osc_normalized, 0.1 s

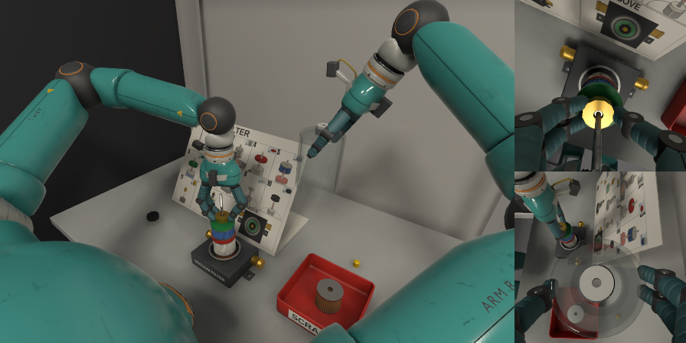R 518 -122 337, 3 50 -86, 100 -5 1, 82, tips 0 -53 145, 12 47 146, -12 46 147. L 412 62 153, -1 0 -100, 20 -98 0, 23, tips 0 20 145, 12 -20 146, -12 -20 146. Base. Camera 0 -261 563, 76 43 -50, 49 -87 0

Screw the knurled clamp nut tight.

[0.000, 0.000, 0.000, 0.000, 0.000, 0.000, -0.07, 0.000, 0.000, 0.000, 0.000, 0.000, 0.000, 0.000, 0.000, 0.000, -0.002, 0.002, 0.000, -0.006, -0.005, -0.353, 0.87, 0.000, 0.000, 0.000, 0.000, 0.000, 0.000, 0.000, 0.000, 0.000, 0.000, 0.000, 0.000]
